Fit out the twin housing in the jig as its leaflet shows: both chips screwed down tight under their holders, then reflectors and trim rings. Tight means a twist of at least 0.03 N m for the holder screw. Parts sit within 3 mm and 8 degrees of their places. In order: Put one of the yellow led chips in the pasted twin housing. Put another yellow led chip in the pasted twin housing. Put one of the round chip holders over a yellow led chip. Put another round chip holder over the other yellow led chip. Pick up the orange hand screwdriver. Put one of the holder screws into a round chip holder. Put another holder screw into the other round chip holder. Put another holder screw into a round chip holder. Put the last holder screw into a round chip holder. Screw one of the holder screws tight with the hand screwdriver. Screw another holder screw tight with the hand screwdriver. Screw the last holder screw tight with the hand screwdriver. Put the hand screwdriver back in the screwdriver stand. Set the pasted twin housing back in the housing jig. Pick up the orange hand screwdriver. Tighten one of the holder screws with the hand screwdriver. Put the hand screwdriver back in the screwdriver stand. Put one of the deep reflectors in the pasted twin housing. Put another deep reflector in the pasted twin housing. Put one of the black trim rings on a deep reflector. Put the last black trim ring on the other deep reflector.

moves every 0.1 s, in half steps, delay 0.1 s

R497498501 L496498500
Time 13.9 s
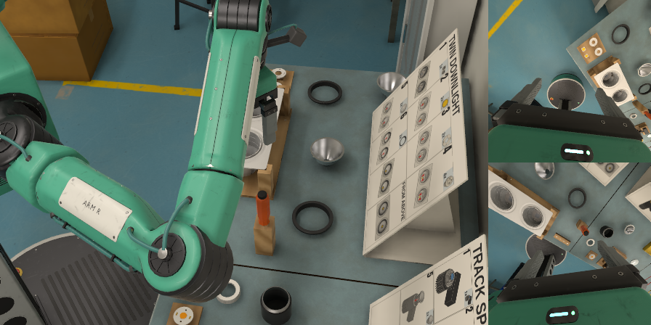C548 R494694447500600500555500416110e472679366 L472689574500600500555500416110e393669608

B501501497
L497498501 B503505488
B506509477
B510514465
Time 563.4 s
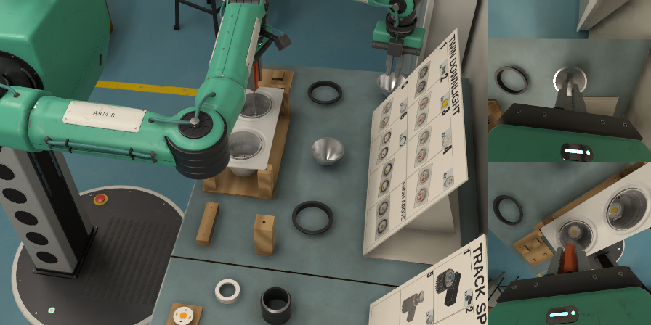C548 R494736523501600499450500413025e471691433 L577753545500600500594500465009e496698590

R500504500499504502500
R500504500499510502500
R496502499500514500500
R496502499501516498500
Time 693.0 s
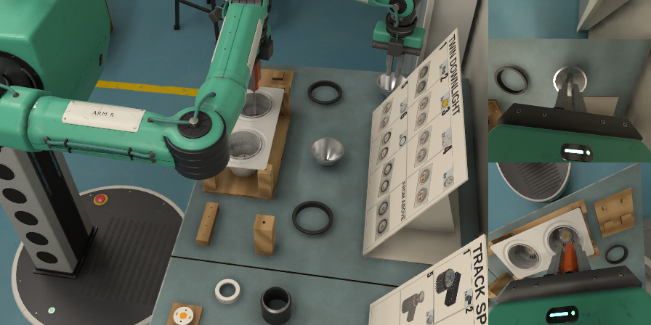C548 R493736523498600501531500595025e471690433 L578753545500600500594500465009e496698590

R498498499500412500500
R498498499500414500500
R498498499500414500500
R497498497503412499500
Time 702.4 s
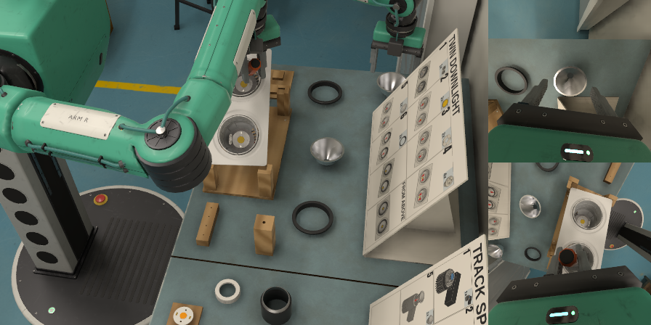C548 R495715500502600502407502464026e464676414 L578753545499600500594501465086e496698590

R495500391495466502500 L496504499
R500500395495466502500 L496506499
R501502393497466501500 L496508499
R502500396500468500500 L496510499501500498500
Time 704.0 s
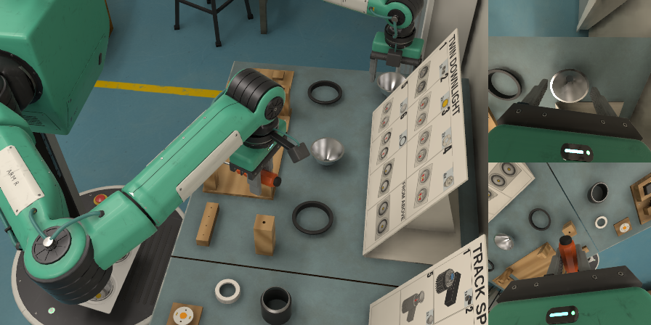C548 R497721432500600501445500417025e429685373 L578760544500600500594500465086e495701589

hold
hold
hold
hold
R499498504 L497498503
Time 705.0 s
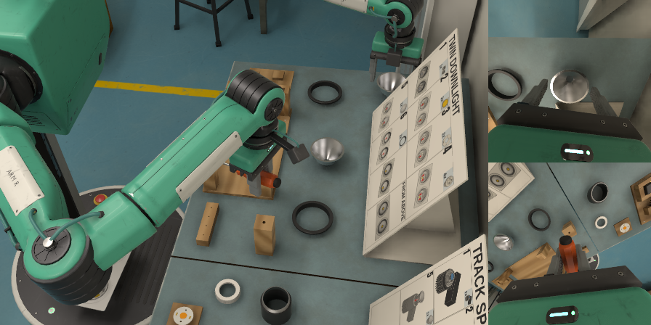C548 R497721433500600501445500417025e429685372 L578760545500600500594500465086e495701590

R500498500494500489500
R501496498491500486500
R503496499489500485500
R504496500486500482500
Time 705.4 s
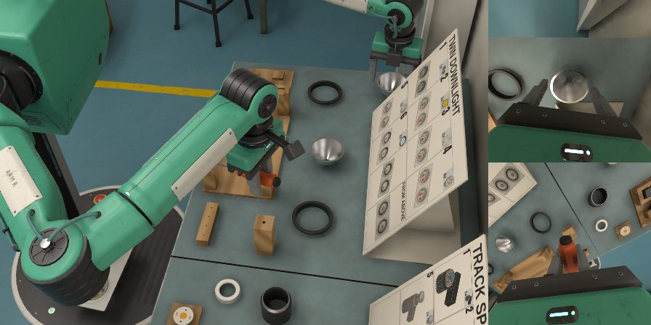C548 R498721433506600497445501417025e428685372 L578760545500600500594500465086e495701590

R504496500485500479500
R503496499483500476500
R503494497483500476500
R505494498482500476500
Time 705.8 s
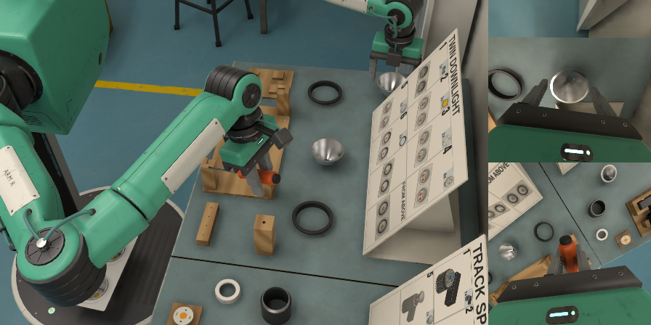C548 R499721432521597486445500417025e427684371 L578760545500600500594500465086e495701589

R503494497482500474500
R504494500480500473500
R505492498480500473500
R503492497479500470500
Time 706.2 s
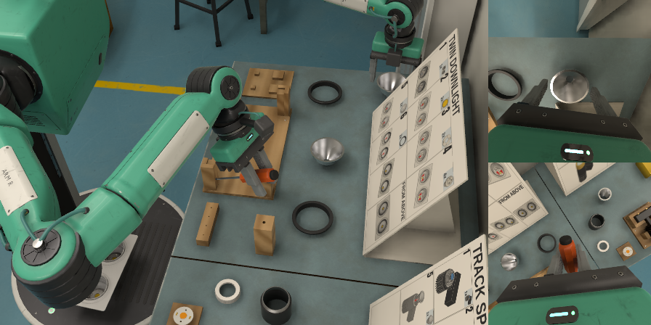C548 R500720431538589474445499417025e426684371 L578760545500600500594500465086e495701589

R504492495479500470500
R503492497479500470500
R503492499479500470500
R504490500479500472500
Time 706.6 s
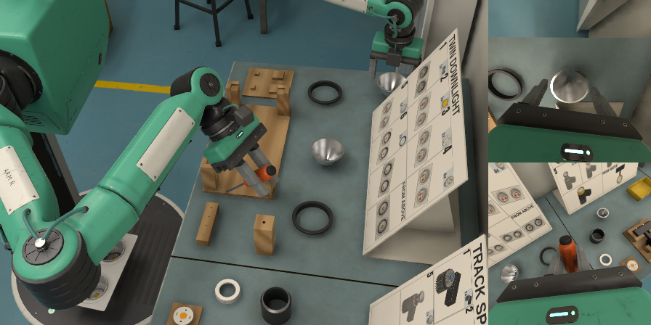C548 R502719430556574462444499417025e425685371 L578760545500600500594500465086e495701589

R503490499479500472500
R503490499480500473500
R502490501480500473500
R502490501482500474500e512490507
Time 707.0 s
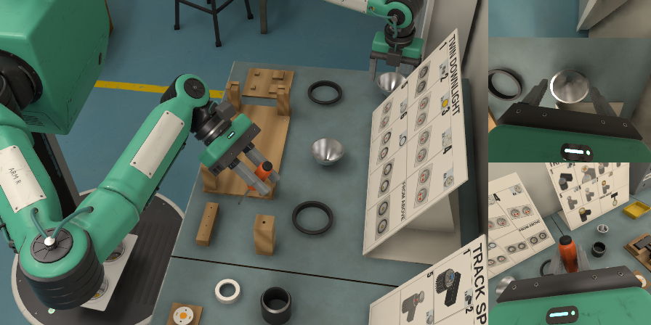C548 R503717430569554452444498417025e427686371 L578760545500600500594500465086e495701589

R500492500482500474500e512476509 Le500502489
R499490502483500476500e513468510
R499494502485500479500e518462515
R502488501486500482500e524424527 L499494502
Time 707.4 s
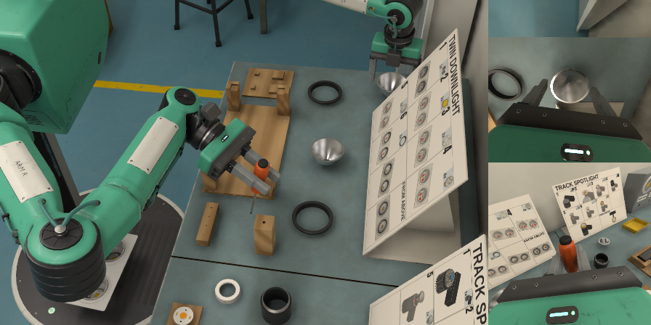C548 R503716430577534447444498417024e429682373 L577761545500600500594500465086e495702589

R499490502487500484500e530398539
R497494501490500487500e531404547
R497494501494502489500e527422545
R498494499496502494500
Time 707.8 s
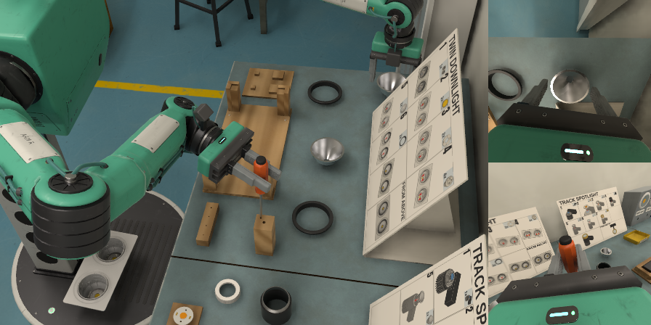C548 R504715430581519444444497417024e434664380 L578760545500600500594500465086e495701589

hold
R496498499500500500500
R496498499
hold
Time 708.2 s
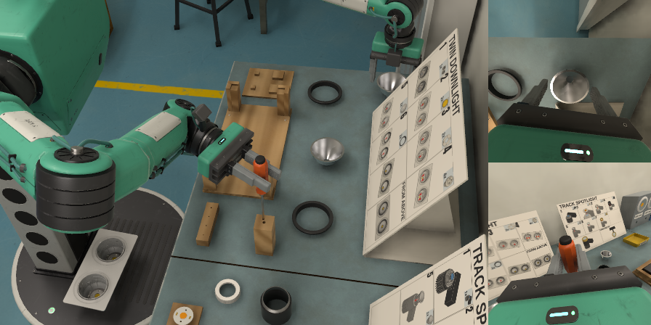C548 R504714429581515444443497418024e436659383 L578760545500600500594500465086e495701589

R499498502e505496504
R499502502501500498500
R498504499503500499500
R497506497503500499500e501500503
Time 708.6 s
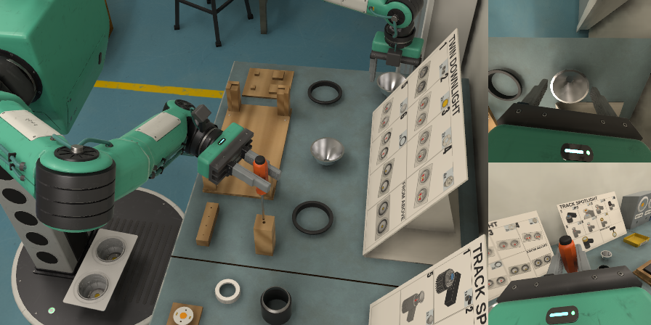C548 R504714429581515444443498418024e436659384 L578760545500600500594500465086e495701589

R498502499
R497502501
R497502501
R498504499e506498507
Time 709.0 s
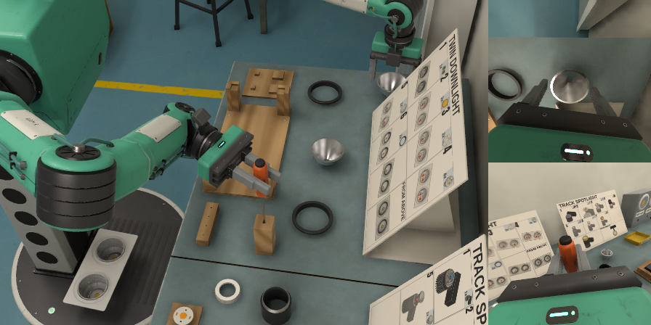C548 R504716429581515444443499418024e437658384 L578760545500600500594500465086e495701589

hold
R497502501
R497504503
R497504501
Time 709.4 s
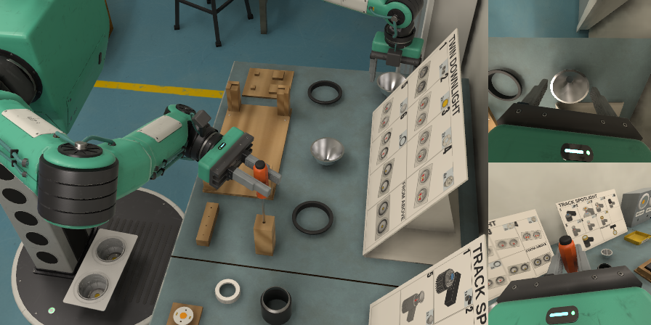C548 R504716429581515444443499418024e437658384 L578760545500600500594500465086e495701589

R497502501e505496508
R497502501
R499502502
R497504501
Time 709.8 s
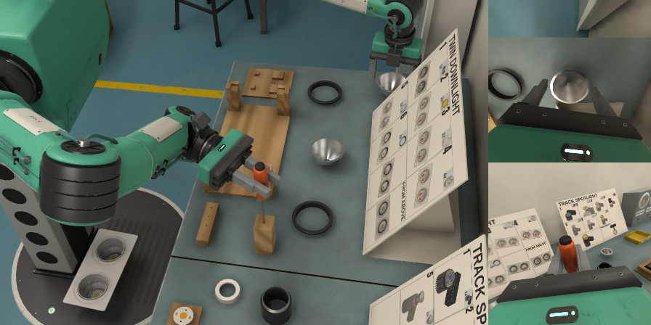C548 R503718429581515444443499418024e438658385 L578760545500600500594500465086e495701589

R497504501e508498507
R497504501
R499504502
R497506501e506500507
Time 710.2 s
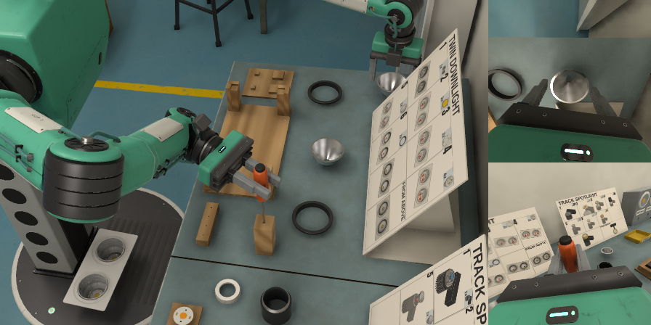C548 R504719429581515444443499418024e439657386 L578760545500600500594500465086e495701589

R497506501
R497506501
R497508501e509498510
R497510501
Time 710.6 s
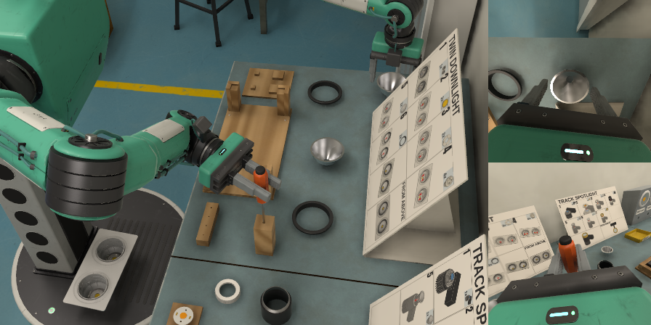C548 R504721429581515444443499418024e440657387 L578760545500600500594500465086e495701589

R497510501e511498511
R497510501
R497508501e509498510
R497510501
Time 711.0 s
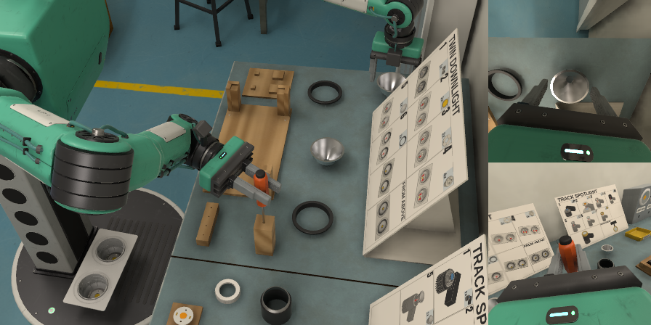C548 R503723429581515444443499418024e441657389 L578760545500600500594500465086e495701589

R498510499e509500510
R498510499
R499508502e511500511
R497510501
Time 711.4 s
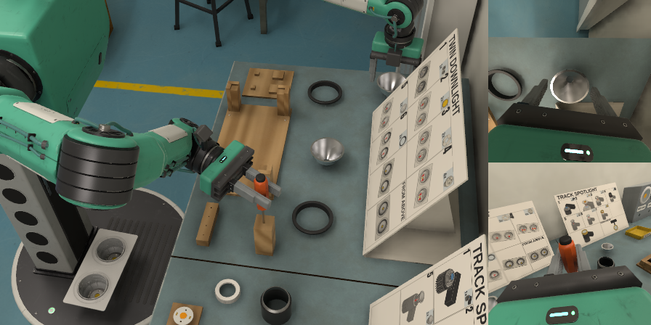C548 R503726429581515444443499418024e443657391 L578760545500600500594500465086e495701589

R497510501e510500513
R498510499
R500508500
R497508501e509502510
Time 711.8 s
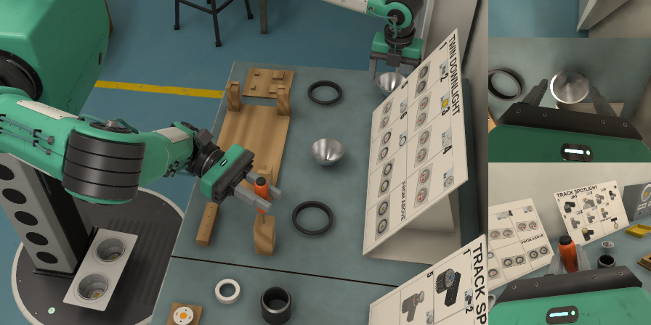C548 R504728429581515444443499418024e445657393 L578760545500600500594500465086e495701589

R497510501
R499510502
R497510501e511504511
R497510501
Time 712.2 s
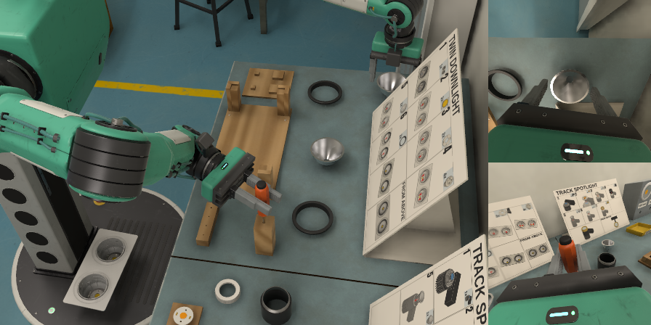C548 R504731429581515444443499418024e446658394 L578760545500600500594500465086e495701590

R497510501e510502513
R497510501
R497508501
R498510499e509504510
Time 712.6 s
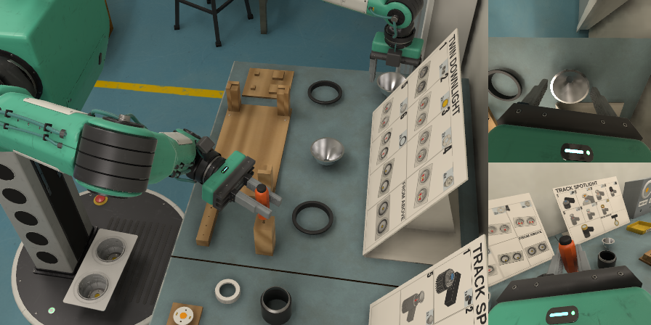C548 R504733429581515444443499418024e448658396 L578760545500600500594500465086e495701589

R498510499
R499506502
R497504501
R497502501
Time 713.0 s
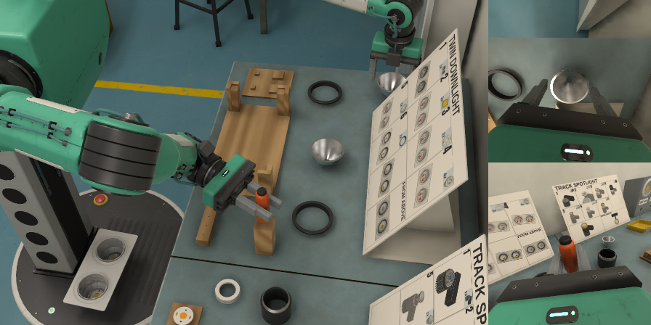C548 R504735429581515444443499418024e449658398 L578760545500600500594500465086e495701590

R497502501
R497502501e507500509
R497502501
R499502502
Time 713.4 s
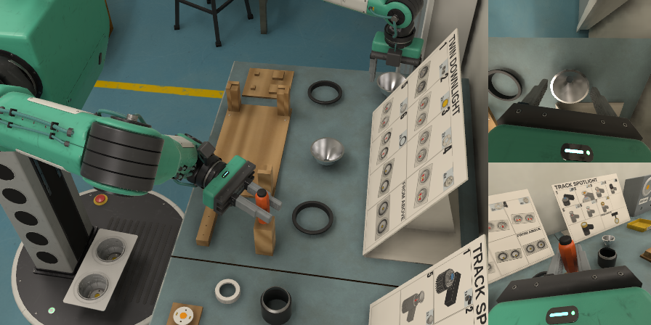C548 R503736429581515444443499418024e450659398 L578760545500600500594500465086e495701589

R498504499
R498504499
R497504501
R497498501
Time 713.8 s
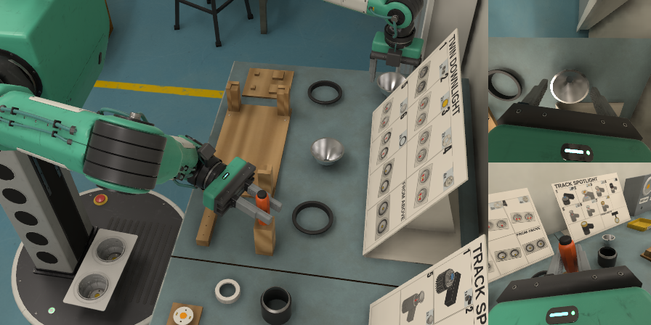C548 R504737429581515444443499418024e451659399 L578760545500600500594500465086e495701589

hold
hold
hold
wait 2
R497498501500500500540
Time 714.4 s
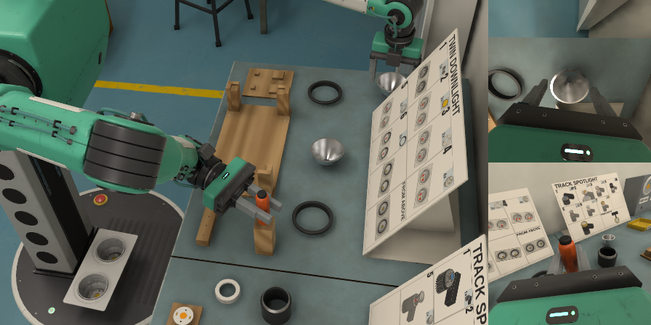C548 R504737429581515444443499418024e451659399 L578760545500600500594500465086e495701589

R499498502500500500540
R499498502500500500533
R498498499
R498496499
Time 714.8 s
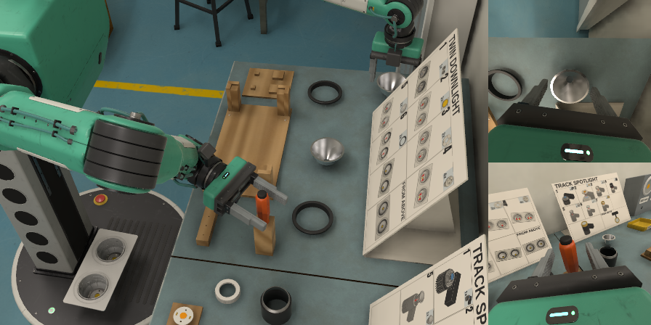C548 R504737429581516444443499418066e451659399 L578760545500600500594500465086e495701589

R496482500
R490464503
R485452500502500505500
R481448499506500511500
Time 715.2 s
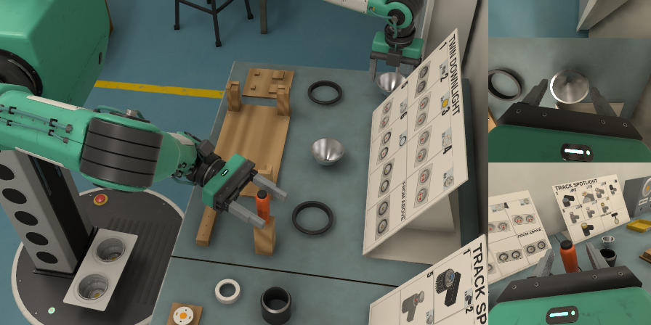C548 R503734429581516444443499418066e449656398 L578760545500600500594500465086e495701589

R472448494511500515500
R466450489512500518500
R461458485514500518500e424468447
R460474482514500518500e424498436
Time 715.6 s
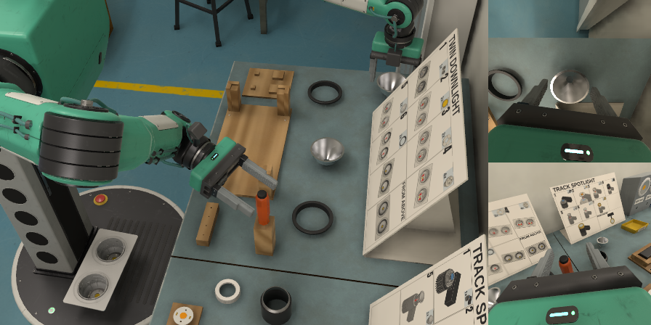C548 R498723428579528445444499417066e437646391 L578760545500600500594500465086e495701589

R458488475514502520500e421522428
R458496471515502521500e416536429
R456500465515500521500e409548426
R453500462517500522500e398562426
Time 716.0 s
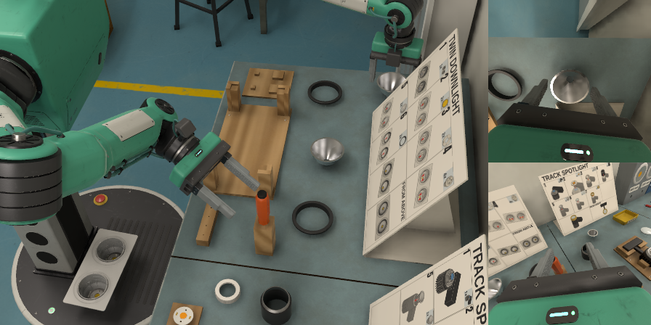C548 R489720423573545449443499418066e420648377 L578760545500600500594500465086e495701589

R449502454517502524500e391574432
R449500450517502524500e390578442
R445500448518502524500e385582453
R441500447518502524500
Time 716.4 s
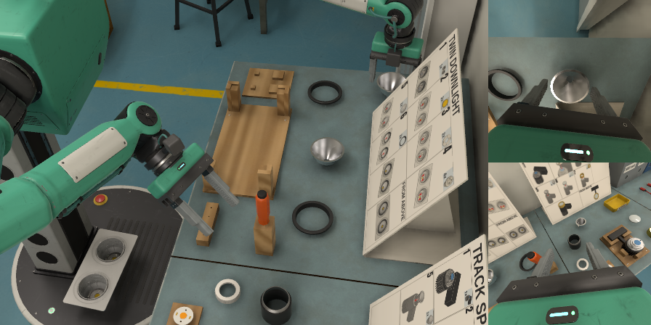C548 R479720413564563455443499418066e397663362 L578760545500600500594500465086e495701589

R438502446520502527500
R435500447520502527500
R432504450520502527500
R426504452520502527500
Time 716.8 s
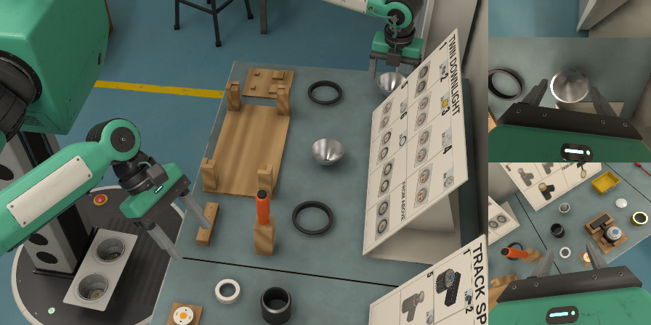C548 R467721402550579465442500419066e372677356 L577760545500600500594500465086e495701589

R419504453520506525500
R413504453519510522500
R406506450517512522500
R400508448517512522500
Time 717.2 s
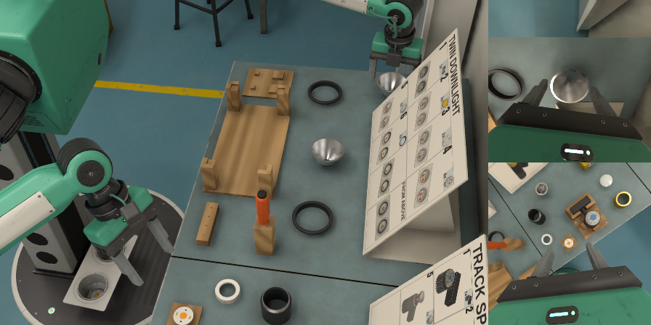C548 R450722391533591477439502421066e353692358 L578760545500600500594500465086e495701589

R396514447518512524500
R398518447518512524500
R403520451518512524500e431516533
R410522456517512524500e433486530
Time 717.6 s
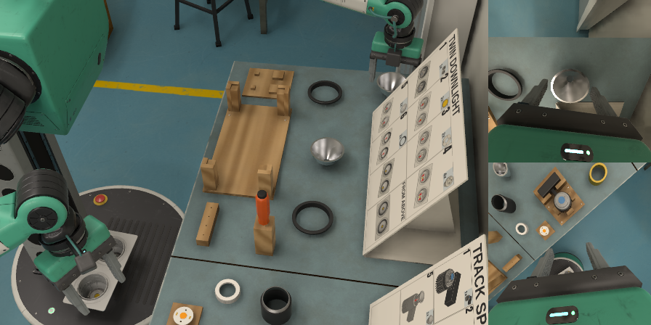C548 R429725380517598488433503426066e336706365 L577760545500600500594500465086e495701589

R423524466515512521500e444468523
R437528473512512518500e454466519
R444540484506512511500e449464525
R446556496502510505500e439464536
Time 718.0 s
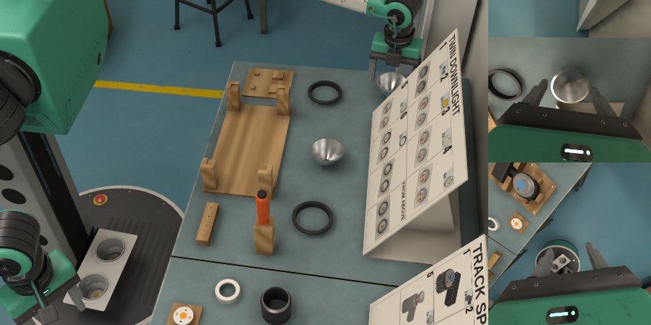C548 R413731372502600500427501432066e322702371 L577760545500600500594500465086e495701589

R443572510499510502500
R443584519498510499500
R447592526498510499500e448504544
R453592531500510500500
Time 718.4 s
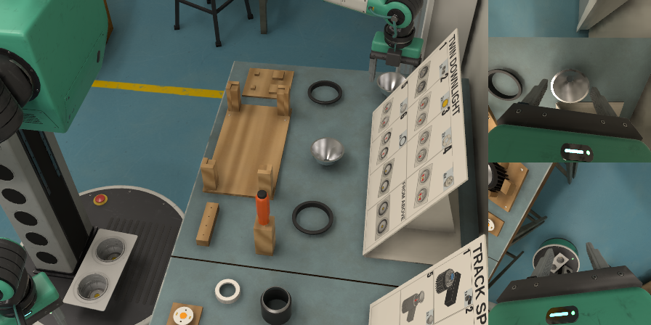C548 R401746372500600500422500438066e309698381 L577760545500600500594500465086e495700589

R464586533500510500500e471504530
R474578533500508500500
R479576532500506500500e492504510
R481576533500504500500
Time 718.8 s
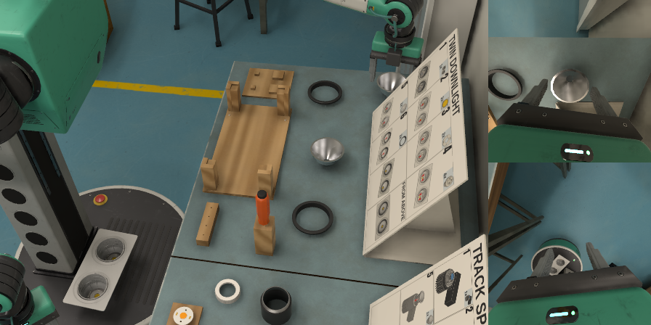C548 R394765379500600500418500443066e302698387 L577760545500600500594500465086e495700589

R483574532499504497500e497510503
R483570532500504500500e500512500
R486568531500506500500
R488568530e512512492
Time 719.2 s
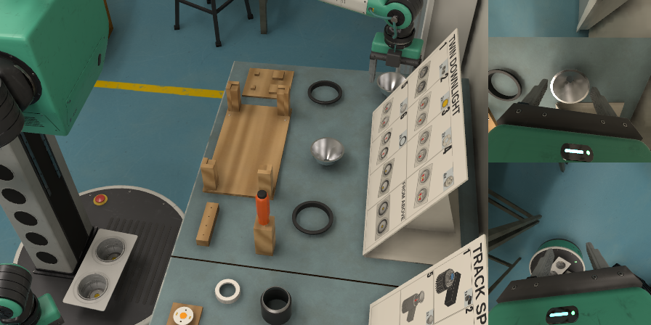C548 R390782385500600500416500446066e301700388 L577760545500600500594500465086e495702589

R490568531500504500500
R494562532500504500500e514524491
R495554528500504500500e519516484
R497548525e552466443
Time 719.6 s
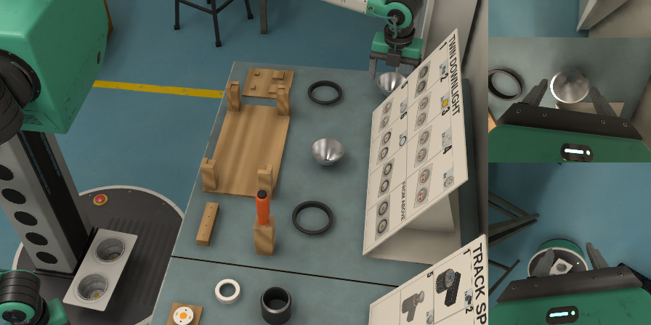C548 R388796391500600500414500449066e303703387 L578760545500600500594500465086e495701589

R498548523498504499500
R498550527
R500552532503502499500
R500550532503504499500
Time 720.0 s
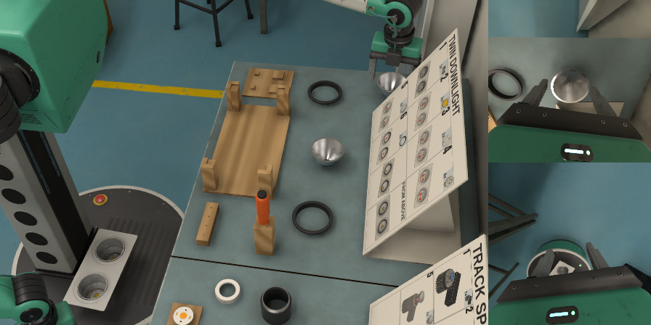C548 R388808396500600499413499451066e324691369 L577760545500600500594500465086e495701588

R503546531e625506454
R504540527
R504530523500502500500
R501514513
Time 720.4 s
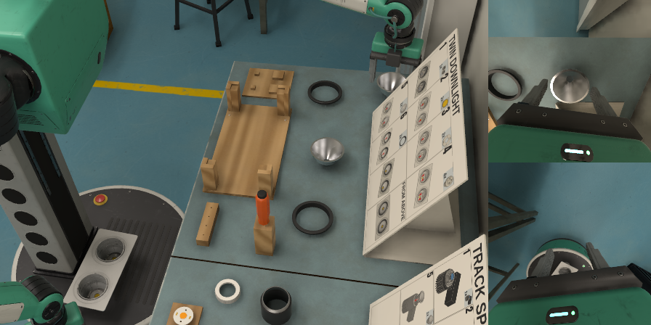C548 R388818402500600500412500452066e351690359 L577760545500600500594500465086e495701589

R500504504
hold
hold
hold
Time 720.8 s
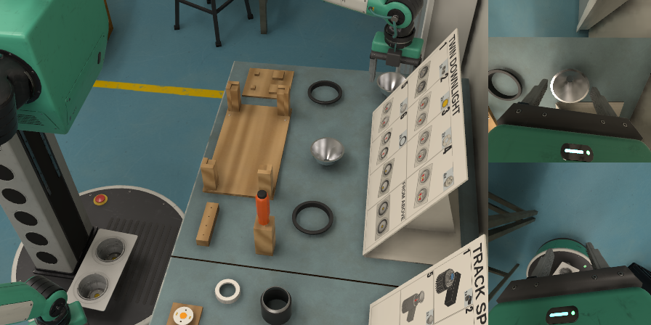C548 R389820404500600500412500453066e356692357 L577760545500600500594500465086e495701589

R500498506502502501500
R497502514506502502500
R495506524511504504500
R496508533515508506500
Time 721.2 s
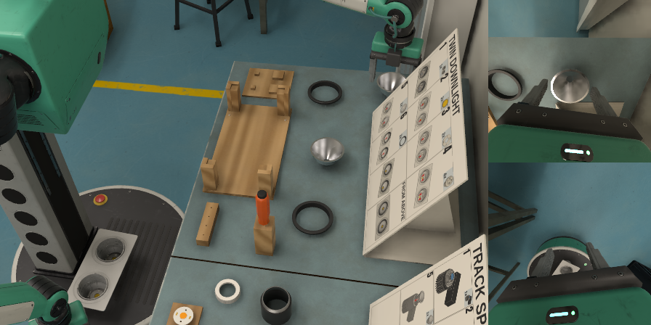C548 R389821406499600503411501454066e357692357 L577760545500600500594500465086e495701589

R496510543519510505500
R495512556525512508500e534518496
R496512565529516509500
R501510574531520510500e546526499
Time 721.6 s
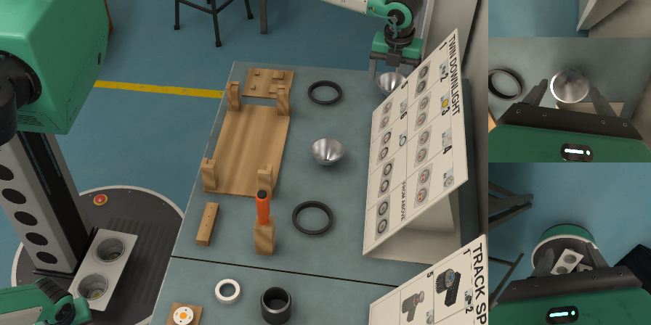C548 R388824416495598519408502462066e363694357 L577760545500600500594500465086e495701589

R507510582532524511500
R513510589537528510500e554538504
R520510596537534510500
R528510599537540510500e556552511
